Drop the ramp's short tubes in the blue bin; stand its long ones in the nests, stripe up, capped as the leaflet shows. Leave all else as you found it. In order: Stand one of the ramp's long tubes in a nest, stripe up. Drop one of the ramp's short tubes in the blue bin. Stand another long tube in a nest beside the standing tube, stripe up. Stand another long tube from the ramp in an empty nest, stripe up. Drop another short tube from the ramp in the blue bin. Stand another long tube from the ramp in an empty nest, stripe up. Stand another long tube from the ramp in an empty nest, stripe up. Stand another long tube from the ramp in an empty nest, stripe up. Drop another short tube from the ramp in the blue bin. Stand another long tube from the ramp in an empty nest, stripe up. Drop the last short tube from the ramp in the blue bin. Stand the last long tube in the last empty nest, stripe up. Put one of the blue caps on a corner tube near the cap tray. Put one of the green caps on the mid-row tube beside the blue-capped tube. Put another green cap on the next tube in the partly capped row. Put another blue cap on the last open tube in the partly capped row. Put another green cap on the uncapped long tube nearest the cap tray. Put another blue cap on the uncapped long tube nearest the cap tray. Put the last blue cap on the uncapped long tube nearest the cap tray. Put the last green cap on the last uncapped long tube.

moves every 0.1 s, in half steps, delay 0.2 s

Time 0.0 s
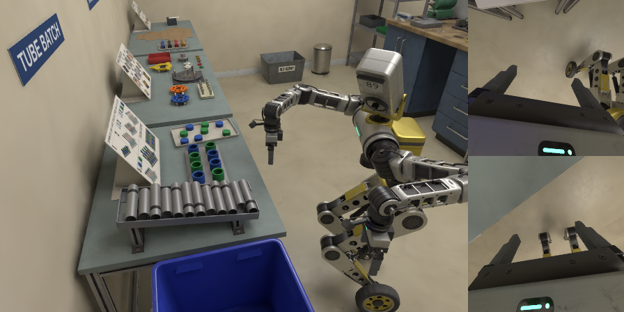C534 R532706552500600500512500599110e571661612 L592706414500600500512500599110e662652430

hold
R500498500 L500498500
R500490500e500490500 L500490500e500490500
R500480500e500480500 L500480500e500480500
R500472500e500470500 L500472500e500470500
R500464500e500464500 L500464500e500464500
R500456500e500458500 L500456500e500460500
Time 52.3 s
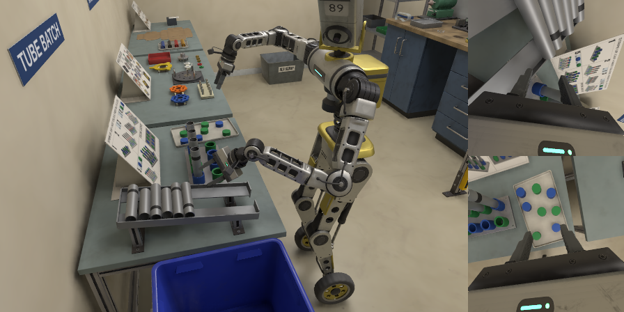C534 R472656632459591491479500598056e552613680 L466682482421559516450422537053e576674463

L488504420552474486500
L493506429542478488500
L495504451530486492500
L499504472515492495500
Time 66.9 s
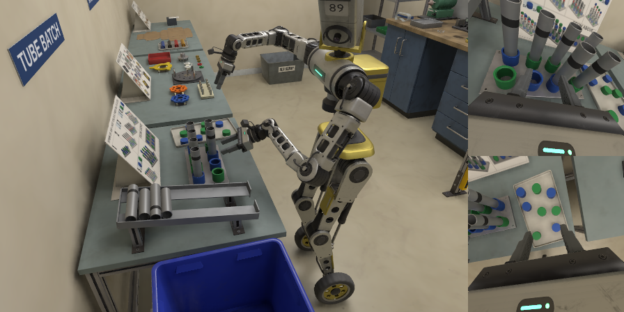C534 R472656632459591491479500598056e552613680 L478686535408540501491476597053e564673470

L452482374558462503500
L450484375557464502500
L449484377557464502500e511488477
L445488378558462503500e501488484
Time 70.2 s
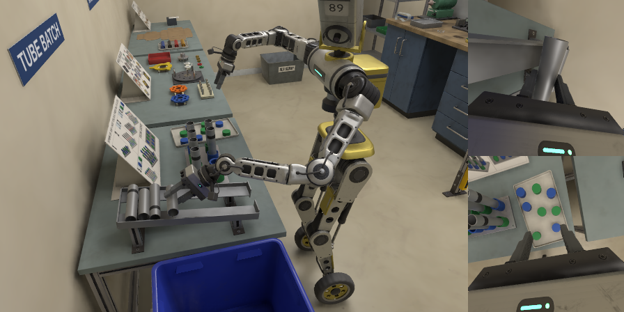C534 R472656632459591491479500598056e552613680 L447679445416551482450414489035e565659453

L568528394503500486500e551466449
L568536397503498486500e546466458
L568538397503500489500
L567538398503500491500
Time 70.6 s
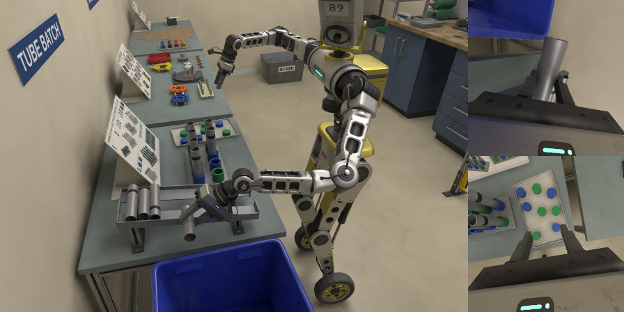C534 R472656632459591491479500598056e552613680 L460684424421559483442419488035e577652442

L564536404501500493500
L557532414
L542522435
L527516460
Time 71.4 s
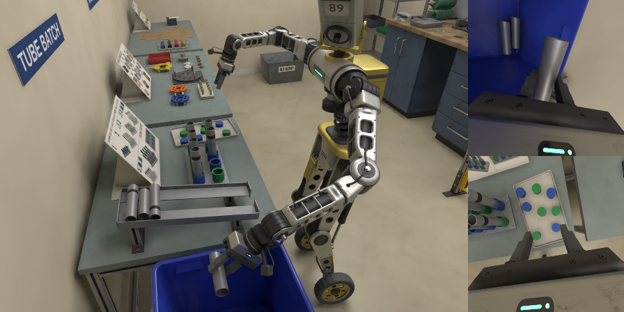C534 R472656632459591491479500598056e552613680 L480695395425564484437424487035e584649438

L500500500500500500518
hold
hold
hold
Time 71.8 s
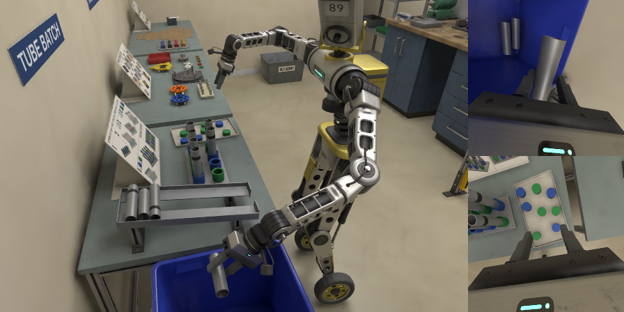C534 R472656632459591491479500598056e552613680 L480695395425564483437424487053e584649438

L500500503501502501500
L495496520504506501500
L488488541507510501500
L476476574514516503500
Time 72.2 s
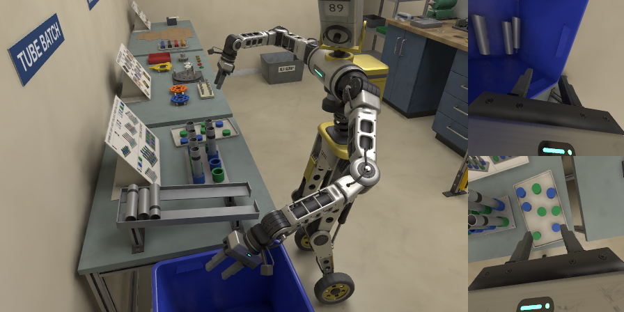C534 R472656632459591491479500598056e552613680 L480695396425564486437423487053e584649438

L467468604518522504500
L463462622520524505500
L462460630521524504500e489500503
L462460630518522504500
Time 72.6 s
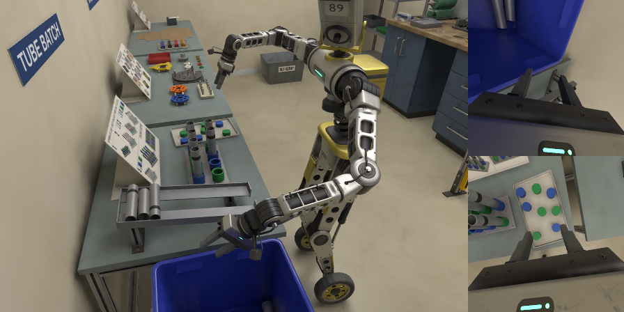C534 R472656632459591491479500598056e552613680 L473688418422563505437423487053e584650438

L462464627516520504500
L462472624511516503500
L464480613507510501500
L472486584504506501500
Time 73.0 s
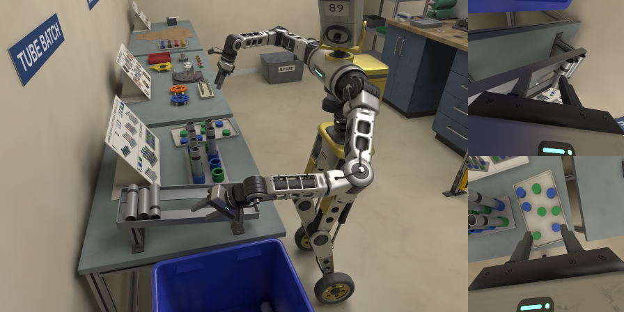C534 R472656632459591491479500598056e552613680 L465681446423559524437423487053e579651441

L483494553
L492500523
L497498506501500501500
L500498500
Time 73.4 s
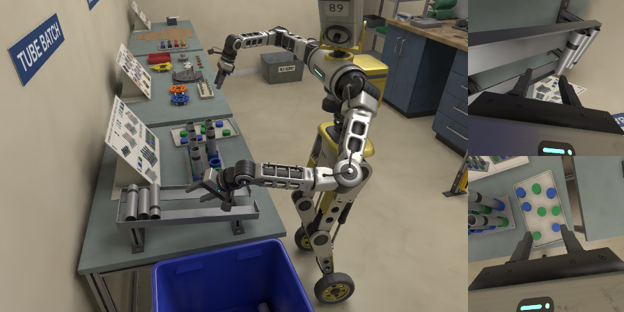C534 R472656632459591491479500598056e552613680 L460679459423559527437423487053e574653443

hold
hold
hold
B502500500
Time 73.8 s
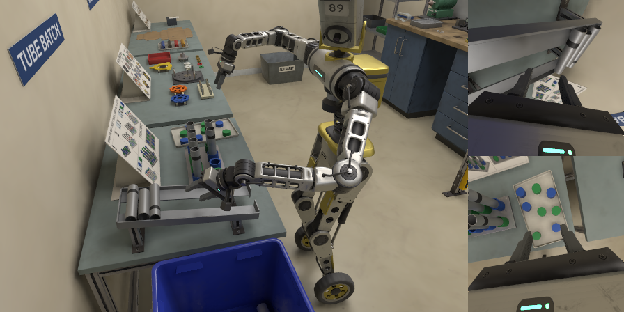C534 R472656632459591491479500598056e552613680 L460679459423558527437423487053e574653443

B511500500
B526500500
B540500500
B546500500
B542500500
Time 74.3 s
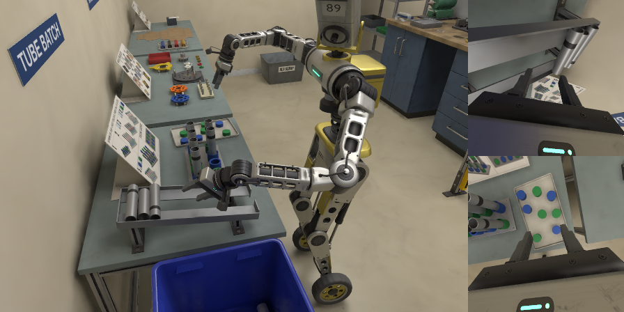C534 R465655631459591491479500598056e542613679 L453678458423558527438423487053e564653442

B530500500
B513500500
L504496501500500500500
hold
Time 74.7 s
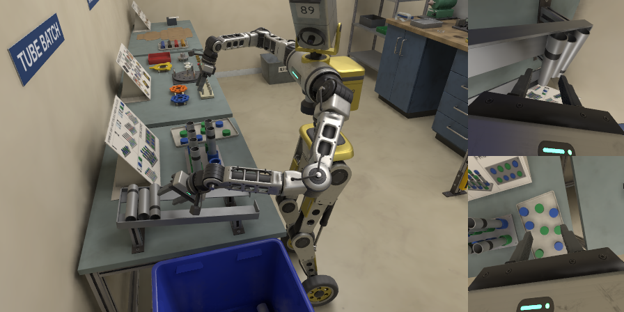C534 R448656629459591491479500598056e528613677 L436679456423558527437423487053e551653440

hold
hold
L499502499
hold
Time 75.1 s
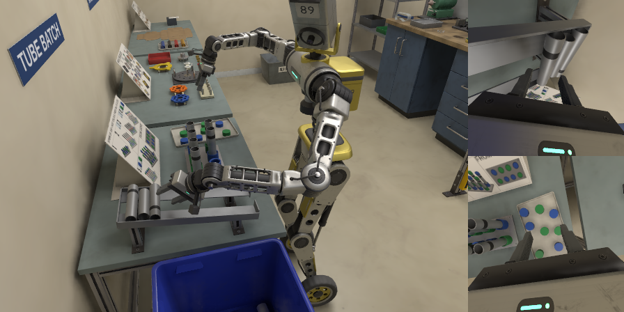C534 R449656629459591491479500598056e529613677 L437679456423558527437423487053e551653440

hold
L476514508
L455528515
L454534517
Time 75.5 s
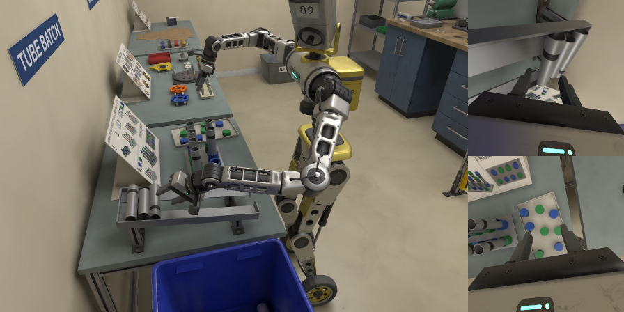C534 R449656629459591491479500598056e529613677 L437679456423558527437423487053e549654441

L462530514
L475518509
L487510505500500500460
L497504500500500500460
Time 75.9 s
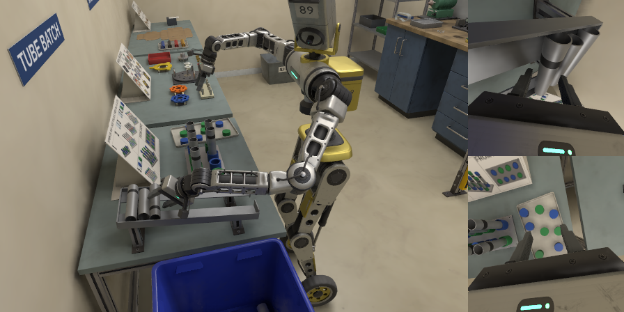C534 R449656629459591491479500598056e529613677 L427686459423558527437423487053e541656448

L501506499500498497460
hold
L500500500
L504486501
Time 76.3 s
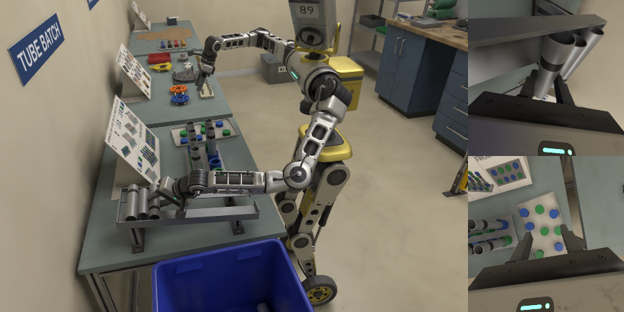C534 R449656629459591491479500598056e529613677 L426686459423558527437424486034e540656448

L511466505496502502500
L523440525485508505500
L534424546469514509500
L543420568458522512500
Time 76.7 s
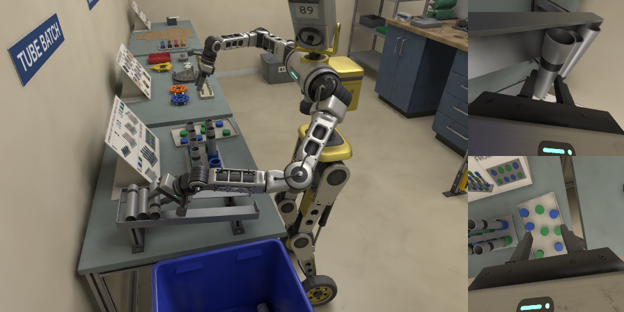C534 R449656629459591491479500598056e529613677 L428682460423559526437423489034e543654445

L551422585451526514500
L554428594449526515500
L557432596454524514500
L560438599458520512500
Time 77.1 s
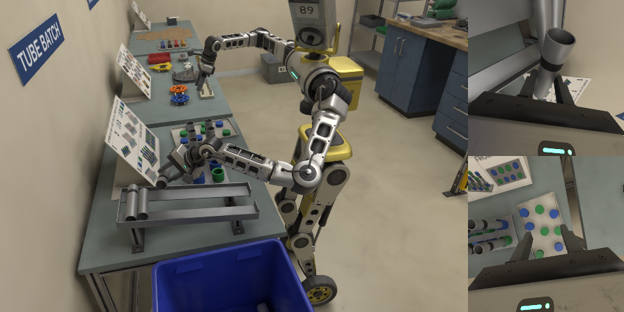C534 R449656629459591491479500598056e529613677 L440662479421559518448421531034e546650441

L560444602462520511500e466488512
L562458606462520511500e454492525
L563474607459520511500e446502537
L560506608452524512500e447512546
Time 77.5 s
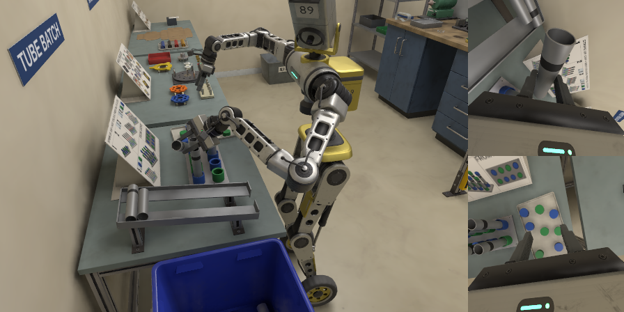C534 R449656629459591491479500598056e529613677 L452651498418557513460429558034e540648443

L555538602445526514500e455522553
L545564592442528517500e467528552
L537584583442530517500e478532549
L530592570445528514500e487532543
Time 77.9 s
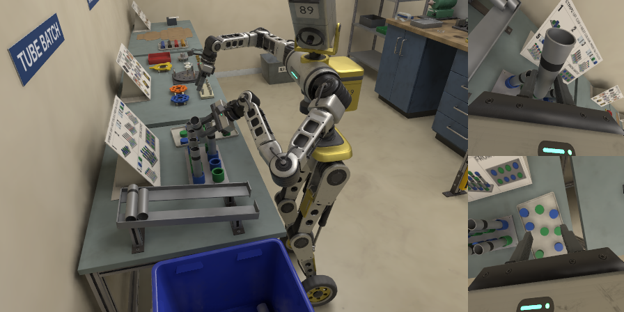C534 R449656629459591491479500598056e529613677 L465655522415552507480455587034e530653454

L525588557451524514500e492528540
L516568541462518511500e495520528
L511546527478512506500e496512518
L505524513489508503500e499506507
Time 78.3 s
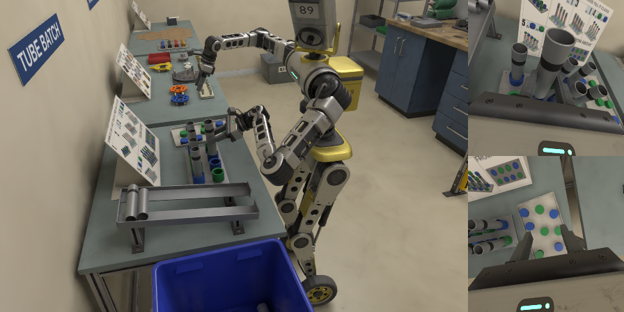C534 R449656629459591491479500598056e529613677 L471675536410544505501492600034e527659463

Le501502501
hold
hold
L500504500500498500500
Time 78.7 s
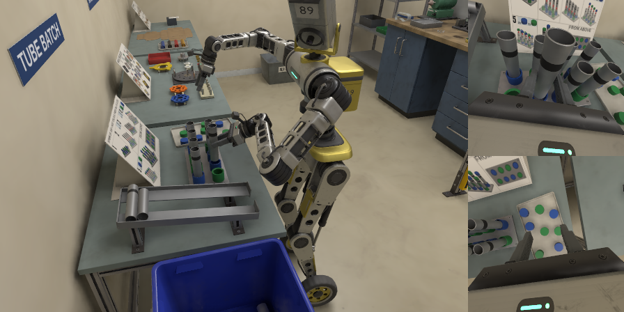C534 R449656629459591491479500598056e529613677 L472679539410542505506500600034e527660464

L501510501
L501516501
L500520500
L501526499
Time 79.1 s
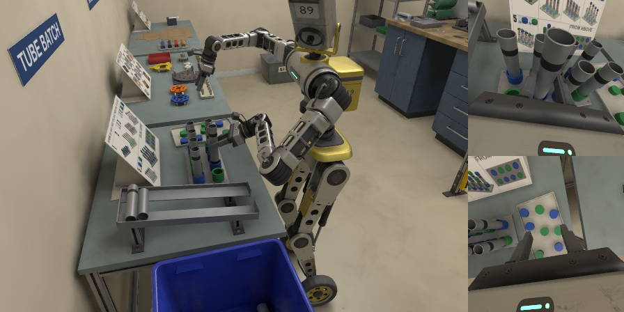C534 R449656629459591491479500598056e529613677 L472681539410542505505500600034e528661464

L501532499501500499500
L500534500
L500534500e506506503
L500526500e503504503
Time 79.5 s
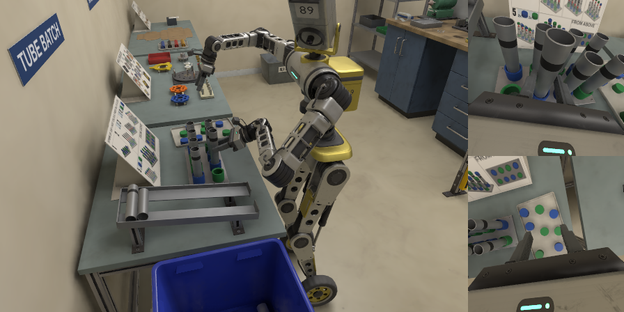C534 R449656629459591491479500598056e529613677 L472688539410543505505500600034e530663464

L500518500e503504503
L500510500e501502501
hold
hold
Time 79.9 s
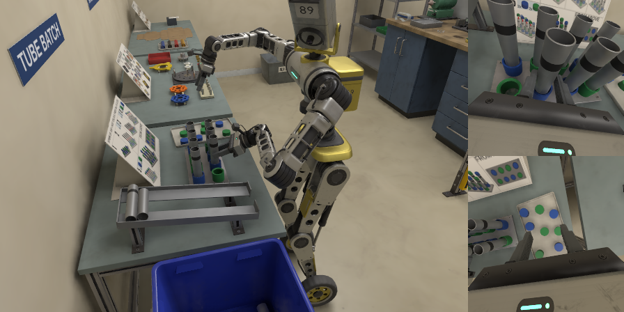C534 R449656629459591491479500598056e529613677 L472692539410543505505500600034e531664465

L501502501500500500519
hold
hold
hold
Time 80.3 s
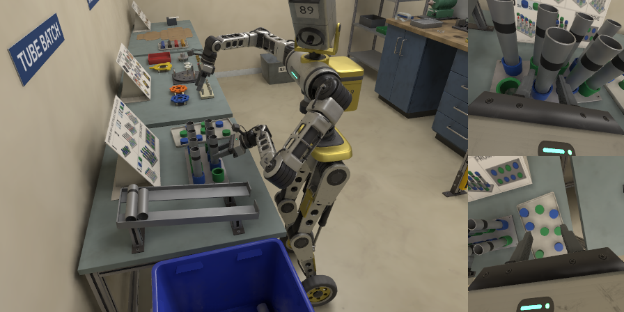C534 R449656629459591491479500598056e529613677 L472693539410543505505500600053e531664465

L508496500
L524488498
L542474482493502499500
L557456458480506498500e509476459
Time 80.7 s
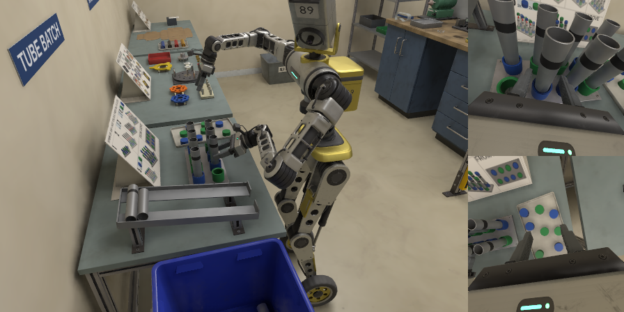C534 R449656629459591491479500598056e529613677 L474691539410543505505500600053e532664464

L537450430466512498500e506448436
L489460401452516495500e508420416
L451474387445518494500e516406413
L431482387445520494500e524408426
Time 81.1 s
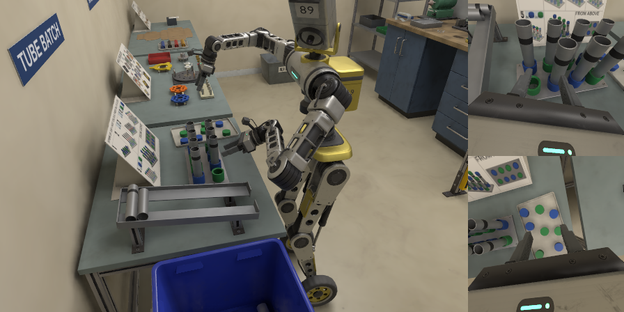C534 R449656629459591491479500598056e529613677 L480682524411546502514524596053e534653451

L421488391445520494500e523418444
L416492394448518494500e518432464
L413494397450516494500e514444474
L411496399449518495500e507456484
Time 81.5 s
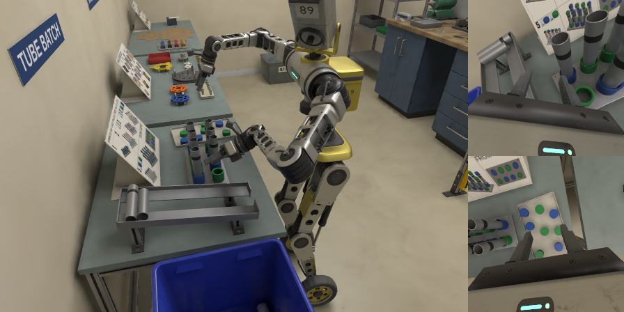C534 R449656629459591491479500598056e529613677 L463679499413549495529559575053e539635438

L413498400449518495500e500464492
L413498400450518494500e490466499
L414502402450516494500e480470506
L417504407452516495500
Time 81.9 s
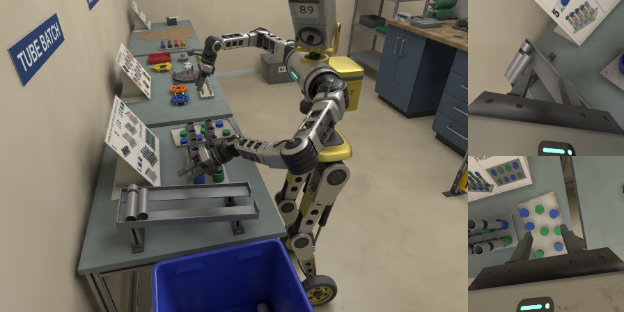C534 R449656629459591491479500598056e529613677 L444679477414549487540581543053e539626436

L432506427460514495500
L455510452473510496500
L475508474484506499500
hold
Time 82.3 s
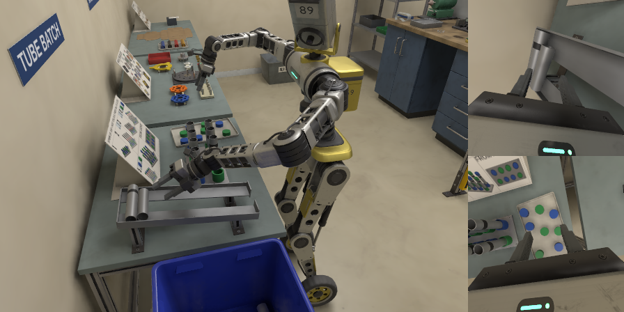C534 R449656629459591491479500598056e529613677 L428680459414547482546588512053e534623438

hold
L501502501
hold
hold
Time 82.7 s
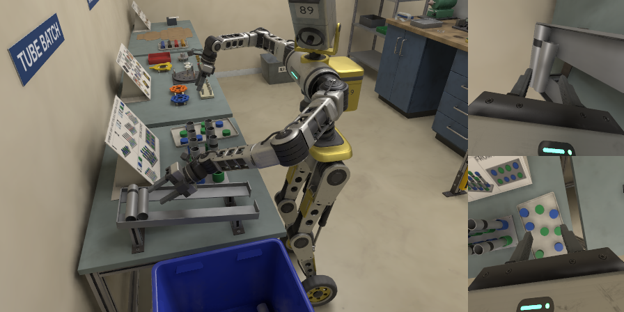C534 R449656629459591491479500598056e529613677 L428681459414547482546588510053e533624439

L474512495
L450522491
L447526491
L457522492
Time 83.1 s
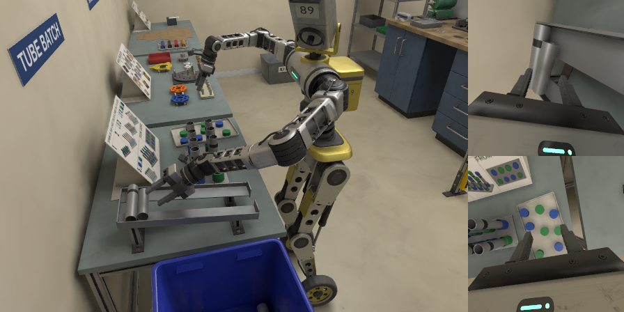C534 R449656629459591491479500598056e529613677 L422683458414547482546588510053e529626442

L473514494
L487508496500500500460
L496504499500500500460
L499500501500500500460
